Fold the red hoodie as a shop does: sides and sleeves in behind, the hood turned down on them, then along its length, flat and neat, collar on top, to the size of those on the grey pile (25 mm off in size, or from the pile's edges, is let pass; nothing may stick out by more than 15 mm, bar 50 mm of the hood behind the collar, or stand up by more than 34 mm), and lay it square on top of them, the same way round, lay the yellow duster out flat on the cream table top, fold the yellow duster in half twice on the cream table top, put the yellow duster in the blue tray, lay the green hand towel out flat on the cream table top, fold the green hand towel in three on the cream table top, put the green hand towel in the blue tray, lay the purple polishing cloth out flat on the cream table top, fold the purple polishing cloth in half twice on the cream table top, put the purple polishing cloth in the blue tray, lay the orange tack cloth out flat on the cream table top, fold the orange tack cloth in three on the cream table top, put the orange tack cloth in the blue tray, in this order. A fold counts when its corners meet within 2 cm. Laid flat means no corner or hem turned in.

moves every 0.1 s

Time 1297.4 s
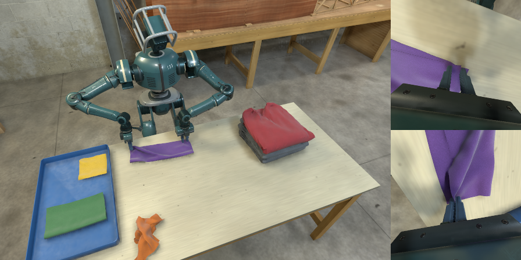C544 R402780492507597477527476407002e327710524 L484784514498600499592502538020e549712549

L498504499500500501493
L498504500
L498504500500500500495
L497504499500500500500
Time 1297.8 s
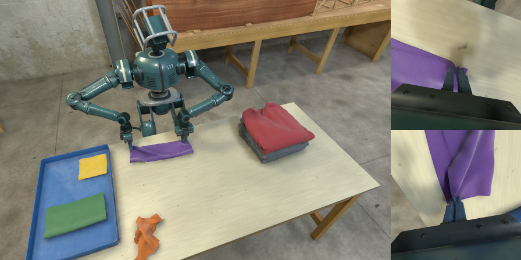C544 R402780492507597477527476407002e327710524 L483784513497600498592503538010e549712549

L498504500500500500497
L498504500500500501500
L499504500501500501497
L499504500
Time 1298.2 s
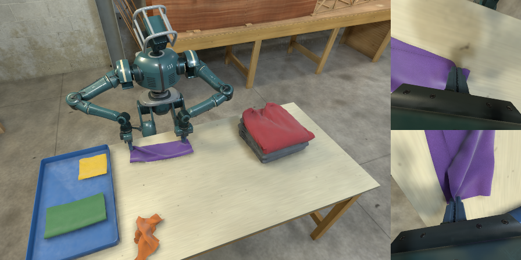C544 R402780492507597477527476407002e327710524 L482784513496600498592505538002e549712549

L499504500
L499504500
L499504500
hold
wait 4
